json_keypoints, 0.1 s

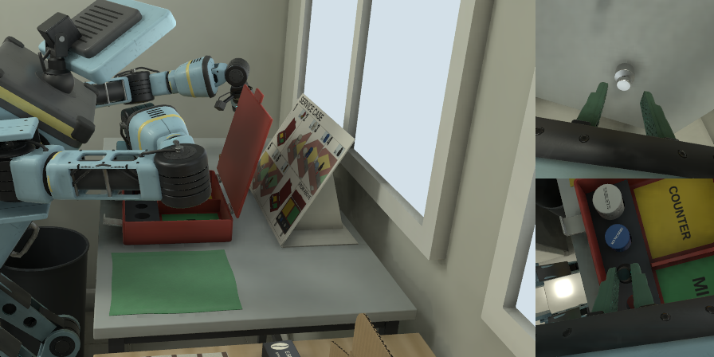R 322 21 932, 2 47 -88, 100 -5 0, 17. L 668 428 924, 26 6 -96, -21 98 1, 45. Base. Camera 275 -1501 1533, 22 91 -36, 98 -20 7
{"right": {"points": [318.9, -35.6, 1037.4, 302.8, 21.8, 931.6, 340.2, 19.9, 931.5]}, "left": {"points": [636.6, 420.4, 1039.6, 661.3, 459.7, 924.2, 674.9, 396.3, 923.8]}, "base": [0.0, 0.0, 0.000]}

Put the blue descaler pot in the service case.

{"right": {"points": [318.6, -34.8, 1026.4, 304.6, 22.5, 920.6, 337.6, 20.9, 920.5]}, "left": {"points": [636.7, 419.8, 1039.2, 661.7, 459.2, 924.0, 675.4, 395.8, 923.5]}, "base": [0.0, 0.1, 0.000]}
